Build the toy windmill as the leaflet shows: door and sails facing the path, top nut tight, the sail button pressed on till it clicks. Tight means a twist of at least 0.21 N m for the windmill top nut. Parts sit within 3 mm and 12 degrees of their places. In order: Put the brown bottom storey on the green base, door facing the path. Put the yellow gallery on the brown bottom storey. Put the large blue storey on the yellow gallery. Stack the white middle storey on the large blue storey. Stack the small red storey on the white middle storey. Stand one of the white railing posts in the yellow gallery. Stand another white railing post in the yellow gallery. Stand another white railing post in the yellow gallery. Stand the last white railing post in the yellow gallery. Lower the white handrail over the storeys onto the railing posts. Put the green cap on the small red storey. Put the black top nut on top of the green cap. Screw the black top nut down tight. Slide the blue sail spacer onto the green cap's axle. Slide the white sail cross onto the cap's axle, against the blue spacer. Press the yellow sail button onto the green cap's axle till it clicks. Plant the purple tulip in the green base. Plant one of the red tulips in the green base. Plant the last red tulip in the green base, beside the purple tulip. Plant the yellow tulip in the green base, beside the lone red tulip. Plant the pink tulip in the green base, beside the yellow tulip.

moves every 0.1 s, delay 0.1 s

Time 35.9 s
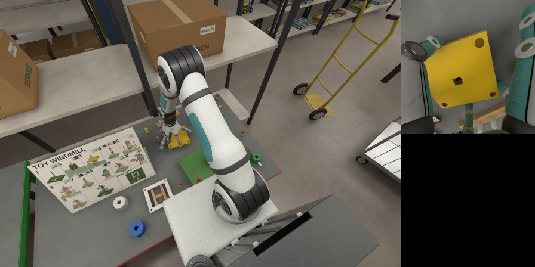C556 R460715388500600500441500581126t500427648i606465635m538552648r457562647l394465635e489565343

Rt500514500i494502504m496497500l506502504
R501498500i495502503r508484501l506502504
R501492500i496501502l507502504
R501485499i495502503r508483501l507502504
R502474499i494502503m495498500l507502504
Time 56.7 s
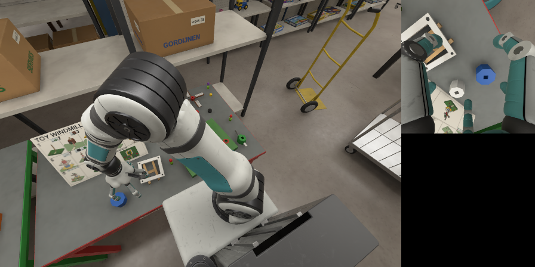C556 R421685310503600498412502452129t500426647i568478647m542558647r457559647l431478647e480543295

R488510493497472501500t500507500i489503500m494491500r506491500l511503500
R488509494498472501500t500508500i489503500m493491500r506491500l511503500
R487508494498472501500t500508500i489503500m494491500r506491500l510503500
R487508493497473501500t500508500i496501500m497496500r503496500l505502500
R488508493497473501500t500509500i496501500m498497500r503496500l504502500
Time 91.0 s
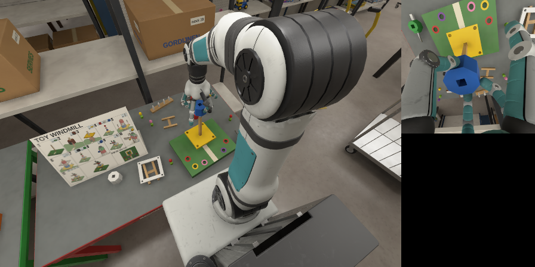C556 R498638380500600500420500560054t500464646i589471645m517525644r477531646l403468642e524528293

R500509500m500498500
hold
hold
hold
R500504498501498499500
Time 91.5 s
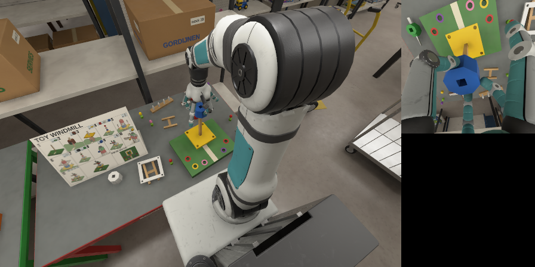C556 R498642381500600500422500562054t500464646i589471645m517525644r477531646l403468642e524529296

R500510497502497498500m500499500r508485495
R500513498
R501513500
R501508500
Rt499510497m499500500r506487495
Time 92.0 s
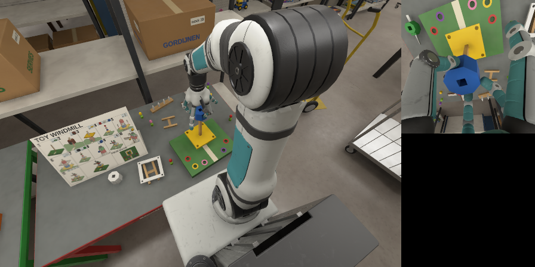C556 R498647380502600501420501560054t500464646i589471645m518525645r478532647l403468642e523529298

Rt499510497m500501500
Rt499510497
R501500499t499508497m501501500r504490496
R501503499t500506498m501500500r503492497
R500506499t500504499m501501500r503493498
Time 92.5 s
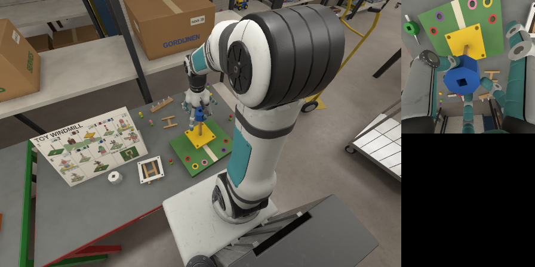C556 R498648380502600502420500560055t500464646i589471645m518526645r478532646l403468642e523529298

R500510499500500501500t500503499i502500499m501501500r502494498l497499498
R500514499t500502499i504499498m502502501r502495499l495499497
R501518500498500504500i506498497l494498496
R501520500495500507500i507498496m502502501r502496499l494498496
R502518501492500511500t500502499i507498496l495498496
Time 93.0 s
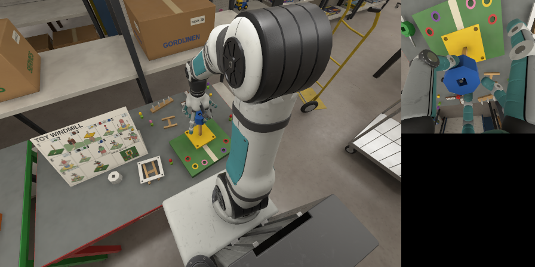C556 R497655380499600500420499560058t500462646i593470643m520528645r477532646l399467640e522530303

R503514501491500514500i506498496l496499497
R504511501490500516500t500502500i505498497r502497499
R504510501489500516500i504498498l497499497
R504510502489500516500i503499498l498499498
R504511501489499516500i502499499r502497499l498499498
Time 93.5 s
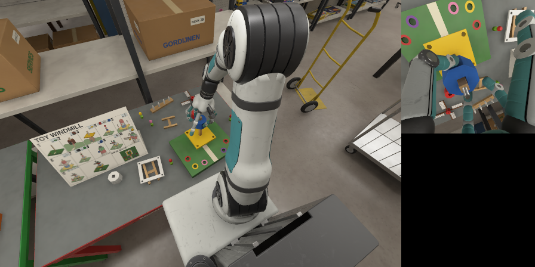C556 R498663380474595483421490561059t500462647i602467638m521529646r477532646l394466636e523535316

R504511501490499515500i502500499
R503511501490500514500m500501500l496499497
R502514500493500511500i501500499
R502519499496500506500
R501524498
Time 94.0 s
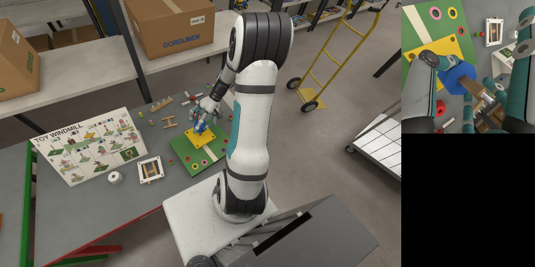C556 R498670380451580466425480563059t500462647i605466636m521529646r477531646l394465635e528544333

R501527498m500499500r501499500l499500499
R500524499t500501499
R500492499500500500500t500499500i508497493m501501501r499502501l495498495
Rt500501500i506498496m500500501r500500501l495498495
Ri502499499m499500500l496499497
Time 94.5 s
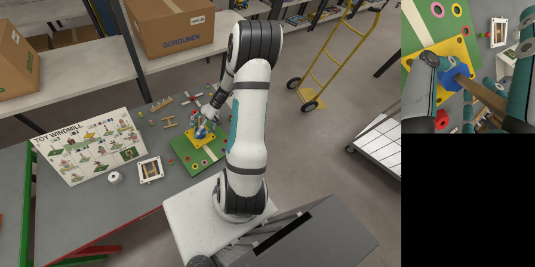C556 R498678380449578464425480563056t500464646i607465634m521529646r479529646l393465635e529548339

Ri497501503r501499500l498499498
Rt500502500i498501501m499499499r501499499l499500499
R501499500t500496501i503499497m502502500r498502500l496499496
Rt500492500m504505500r496505500
Rt500489500i503499498m506508500r494508500l497499497
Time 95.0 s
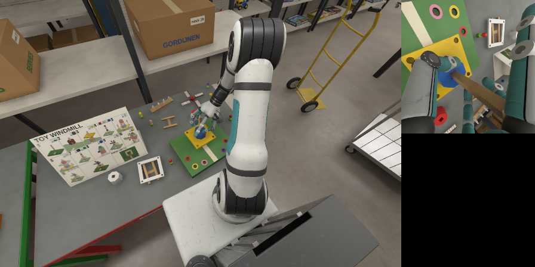C556 R498676380450579465425480563055t500465646i608465634m521529646r479529646l390464632e529547338

Ri504499496m505506500
Ri503499497
hold
hold
hold
hold
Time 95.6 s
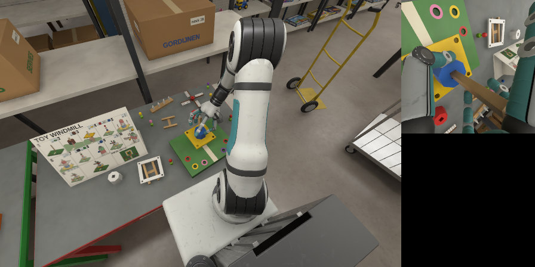C556 R498676380450579465425480563076t500454646i612464629m527537646r473537646l387464629e529547338

hold
R500499498
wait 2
R504494501
R508486504
R513476509
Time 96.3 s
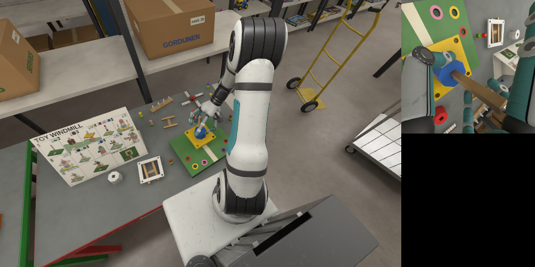C556 R499674380449579465425480563076t500454646i612464629m527537646r473537646l387464629e529547338

R517467512t500501500m499500500r501499500
R517458512501500497500t500502500i499500501m499499500l502500502
R510454507503499494500t500501500i500500499l500499500
R486456492505497490500t500502500i499500501r501499500l501500501
R462465476506494487500t500499500i501500499r500500501l499500499
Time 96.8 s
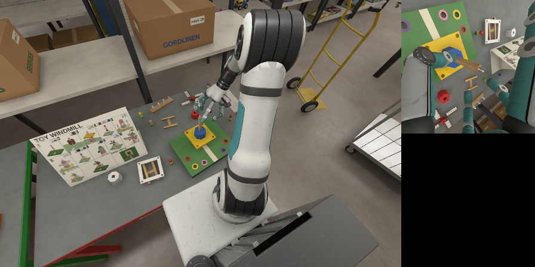C556 R505654386455583467424483562073t500455646i612464630m526536646r474536646l388463629e530540328

R446483472507490488500t500499500
R441501475507486491500
R440514479506486493500
R441520481506488494500
R443524479505493495500r500500499
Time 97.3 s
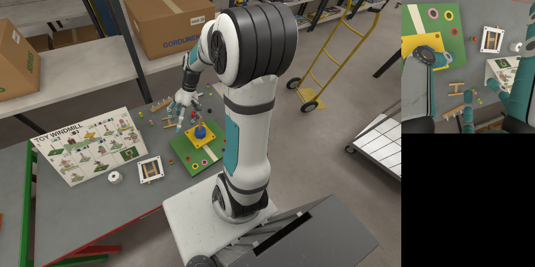C556 R476652373479594472410493543074t500455646i613464629m526536646r473537647l387463629e518533313

R446526477504497495500
R448527475503500495500
R449529475503502495500
R450531474504503495500
R450532473504503496500
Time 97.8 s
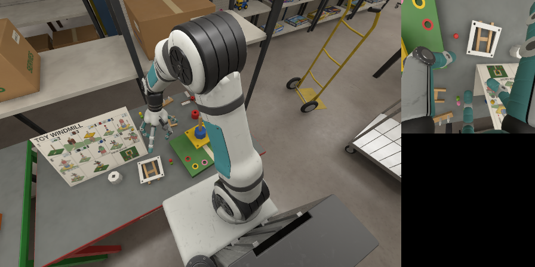C556 R447667361491597478408501539074t500455646i613464629m526536646r474536646l387463629e503538315

R450531472504503497500
R451531471504504497500
R452531471504505497500
R452531472505505498500
R451531472505505499500
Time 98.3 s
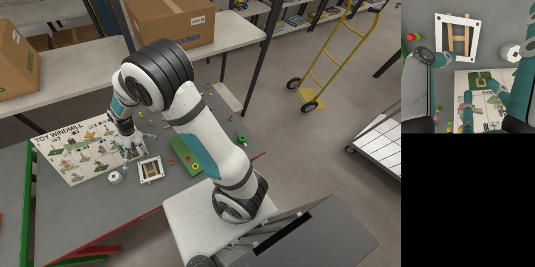C556 R419685345498599486411505546074t500455646i613464629m526536646r474536646l387463629e482548315

R450530471505505499500
R450528469505507499500
R452523468506508500500
R462509474506509500500
R473498483505509500500
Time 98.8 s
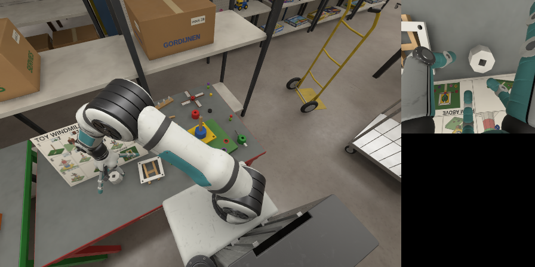C556 R393699329500600497417502556074t500455646i613464629m526536646r474536646l387463629e462563308

R486501493503506501500
R496510498
R501509501
hold
R501498500
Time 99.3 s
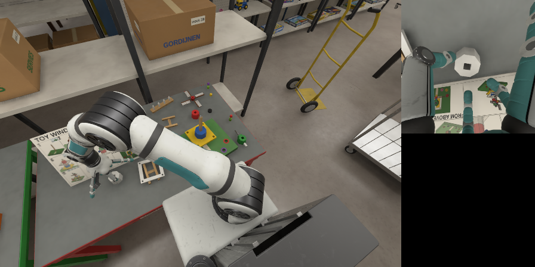C556 R387701327500600501422500562074t500455646i613464629m526536646r474536646l387463629e458568305

hold
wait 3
R502499500
hold
hold
R501498500
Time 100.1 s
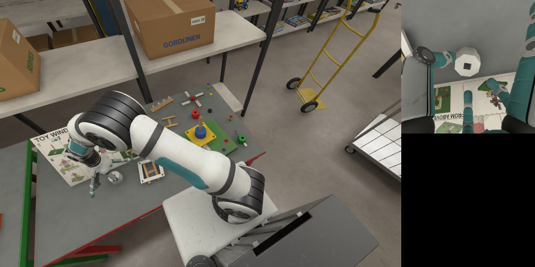C556 R387701327500600501421499562074t500455646i613464629m526536646r474536646l387463629e458567305

hold
R502503500500501500500
R502511500499501499500
R502516500
R502515499
R502512499
R503510499
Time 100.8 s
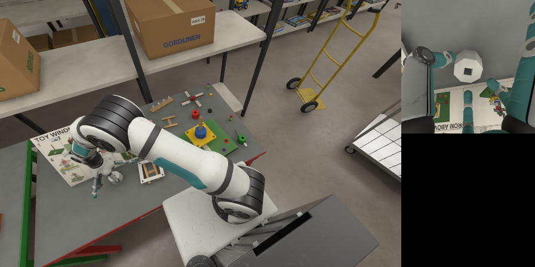C556 R387707327501600500422501563074t500455646i613464629m526536646r474536646l387463629e455571306

R502506499
hold
hold
Rt500501500r501499500
Rt500504500m498497500r502497500
hold
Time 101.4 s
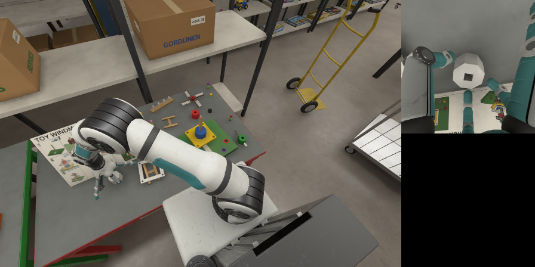C556 R388710327501600500422501563073t500455646i613464629m526536646r474536646l387463629e454573306

Rt500504500m498497500r502497500
Rt500504500m498497500r502497500
Rt500504500m498497500r502497500
Rt500504500m498497500r502497500
Rt500504500m498497500r502497500
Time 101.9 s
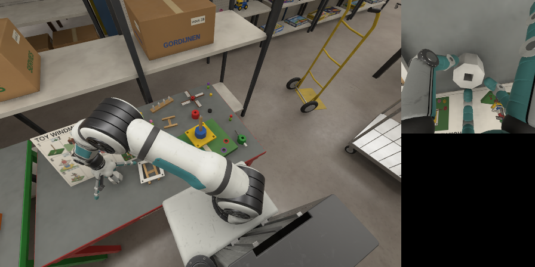C556 R388710327501600500422501563061t500462646i613464629m523531646r477531646l387463629e454573306

Rt500504500m498497500r502497500
Rt500504500m498497500r502497500
Rt500504500m498497500r502497500
Rt500499500m500501500r502497500
Rt500501500m500499500r500500501
Rt500505498i498500502m498497499r502497499l502501502
Rt500510496i495501505m495493497r504494497l506502505
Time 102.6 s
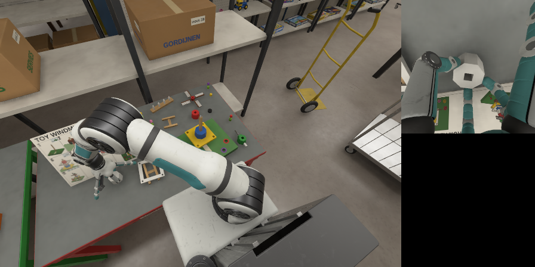C556 R388710327501600500422501563053t500466647i613464629m521528646r480528647l387463629e454573306

Rt500511496i494502505m494492497r506492496
Ri494502505l506502505
Ri494502505l506502505
R501493500i494502505l506502505
R501485500i494502505l506502504
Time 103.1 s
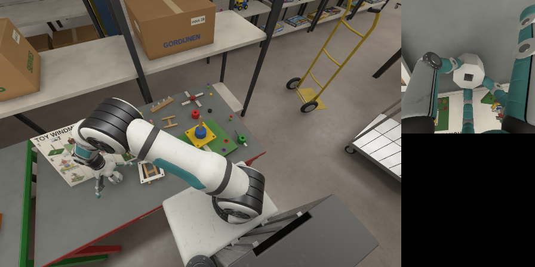C556 R388710327501600500422501563050t500468646i605466636m520527646r480527646l395466636e454573306

R502474500i494502504l506502504
R505465500i498501502l506502504
R514457506500503500500i499500501l507502504
R526452513500505499500i498501501l507502504
R537454520500507498500i499500500l506502503
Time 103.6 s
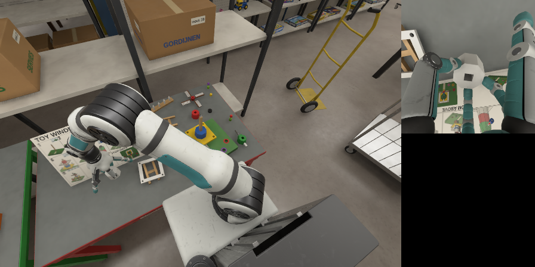C556 R392693329500600500424500565050t500468646i600468640m520527646r480527646l405469642e461563305

R544459524499508498500
R547464527499509498500i504499497l503501501
R549468528500509498500
R551470527500510498500
R553471527500511498500
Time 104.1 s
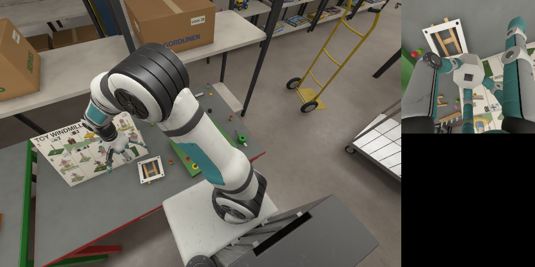C556 R416673342503600499435503576050t500468646i594470644m520527646r480527646l411471645e481545307

R551471526500511499500
R550471525500512499500
R550471526501512498500
R552471526501513498500
R552470525501513499500
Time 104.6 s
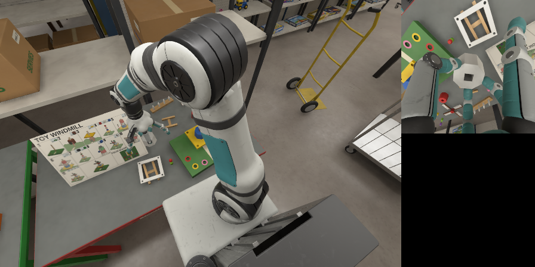C556 R443657356504600498453503588050t500468646i594470644m520527646r480527646l411471645e501535305

R551470525501514499500
R552471526502514499500
R553473526502515499500
R553473525502516500500
R554473524502517500500
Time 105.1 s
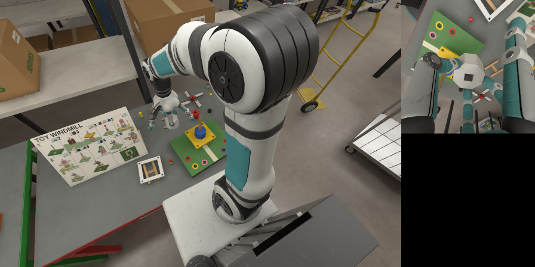C556 R470642370503600499479501598050t500468646i594470644m520527646r480527646l411471645e517530298

R555476523501519500500
R554482522501520501500
R546493518500519501500
R535504512500516501500
R519512506500509501500
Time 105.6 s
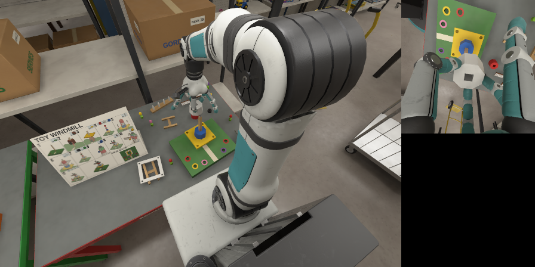C556 R497634381500600500513500599050t500469646i594470644m520527646r480527646l411471645e524528293

R507515501500503500500m493493497r507494497
R502510500
hold
R501499499
hold
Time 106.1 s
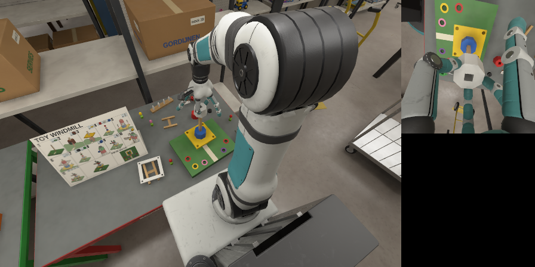C556 R500639382500600499519501598050t500469646i594470644m520527646r481527646l411471645e524529295

hold
hold
R501506500500501501500
R501512499
R502514499501501501500
R502513499
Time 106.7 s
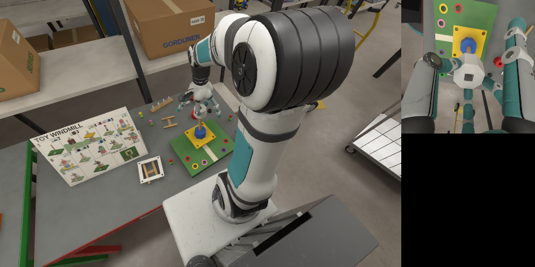C556 R500642382499600499520501598050t500469646i594470644m520527646r481527646l411471645e524529297

R502508498
hold
hold
R500502501
R500506501499499500500
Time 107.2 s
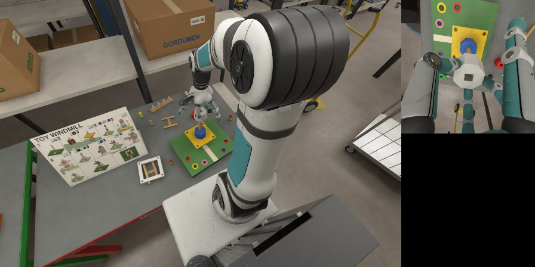C556 R500646381499600500520500598050t500469646i594470644m520527646r481527646l411471645e523529298

R501510501
R502515500500500500500
R501524499
R500532499
R501536499
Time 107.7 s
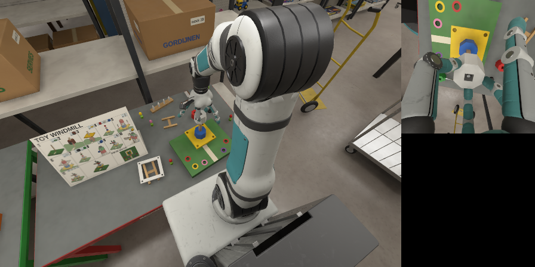C556 R500654382499600500520501598050t500469646i594470644m520527646r481527646l411471645e522530303

R501535499
R501530499
R501523499
R501516500t500509497m492494497
R501511499
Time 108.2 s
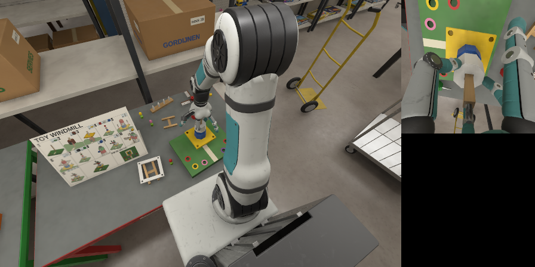C556 R500671381499600499520501598050t500469646i594470644m520527646r481527646l411471645e519534315

R501505499
hold
hold
R500500500
R500501500t500506498i504498497m494495498r505495498
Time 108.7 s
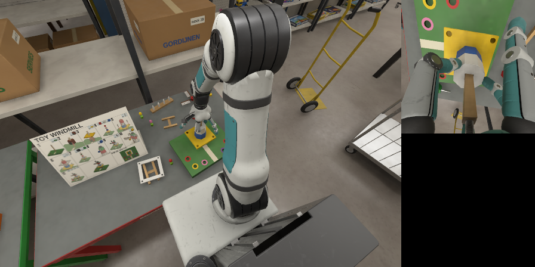C556 R500674382499600500520501598050t500469646i594470644m520528646r480527646l411471645e518535317

R501501500t500502499i501499499m498498499r502498499
Rt500500499i501500500m500501500r500501500
Rt500499500m501501500r500501500
Ri502500499r500501500
Rt500499500m501501500r500501500
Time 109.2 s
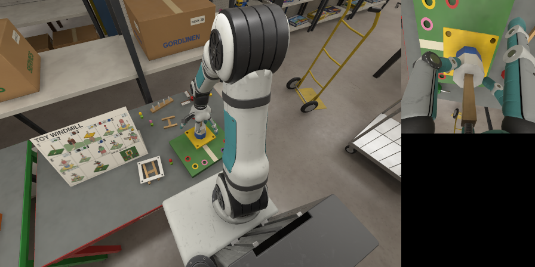C556 R500675382499600500520501598054t500466646i595470643m521529646r479528646l411471645e518535318

Rt500496500i503499498m502503500r498503500l496499498
Rt500491500i508497495m504505500r496505500l490497495
Ri510497493l487496492
Rt500496500i513495490l487496492
Rl489496492
Ri504498496l491497494
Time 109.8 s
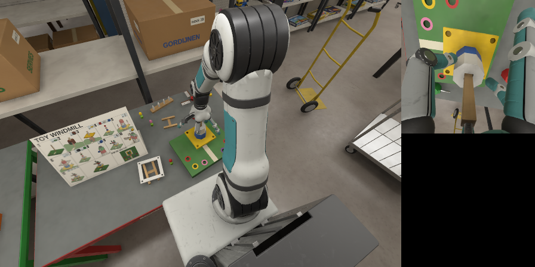C556 R500675382499600500520501598068t500458647i606466636m525534647r475533647l396466637e518535318

Ri504499496l493498494
Ri505499496
hold
R501498499
R501491499l499499499
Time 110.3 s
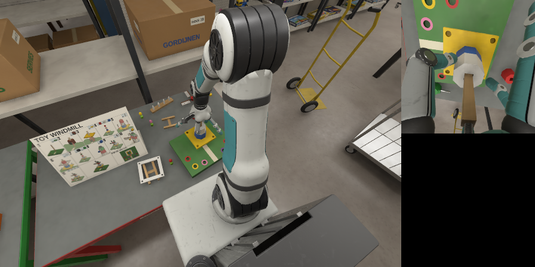C556 R500675382499600500520501598068t500458647i612464630m525534647r475534647l388464630e518535318

R501482498
R501468498
R502456500
R501449501
R498451503
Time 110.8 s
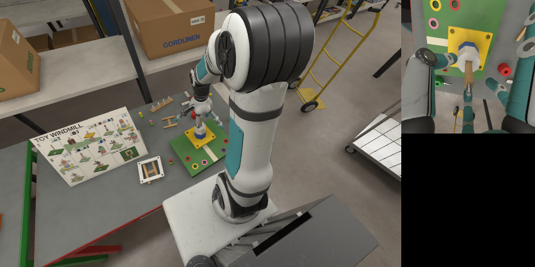C556 R500659382499600500520500598068t500458647i613464629m525534647r475534647l387463629e521532308

R484467517498499502500
R471489532496497504500
R472516540497493503500
R482535542499488502500
R491545540500485501500
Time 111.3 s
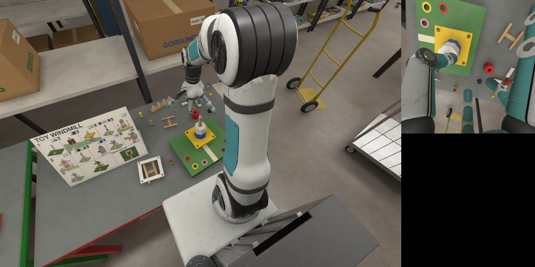C556 R489653395495600496512504599068t500458647i613464629m525534647r475534647l387463629e518534313

R498549540502483500500
R503550539503481500500
R506549539503480500500
R506549539503478500500
R505549537503477500500
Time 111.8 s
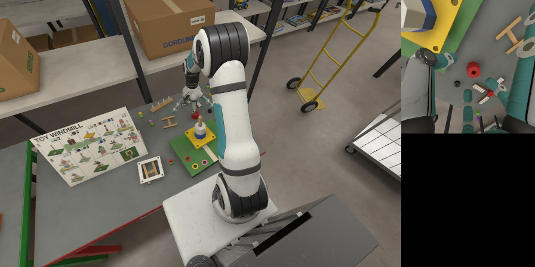C556 R489679417497600496477503597068t500458647i613464629m525534647r475534647l387463629e512551340

R506544535503475499500
R506536532504473499500
R505521523503477499500
R503509513502483499500
R502508506502490499500
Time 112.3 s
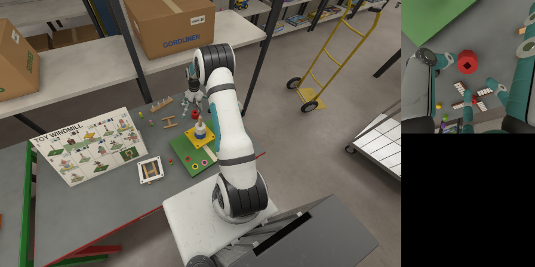C556 R491697433499600499438501578068t500458647i613464629m525534647r475534647l387463629e510570356

R501513501
R500510499
hold
R501499499
hold
R501501499
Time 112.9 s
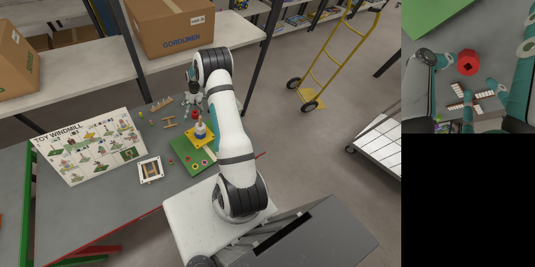C556 R491701435500600500433500574068t500458647i613464629m525534647r475534647l387463629e510573358

R501509499500501500500
R501518499
R501521500500501501500
R501519500
R501514499500500500500
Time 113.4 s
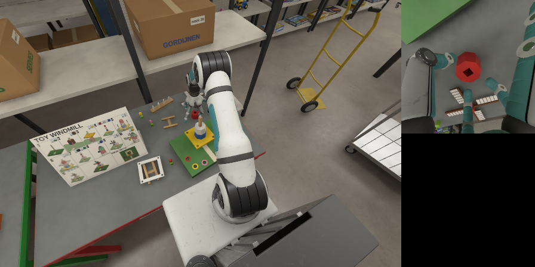C556 R491708435500600500434500575068t500458647i613464629m525534647r475534647l387463629e509578360

R501509498
R500504499
hold
hold
Rt500502500m499499500r501499500
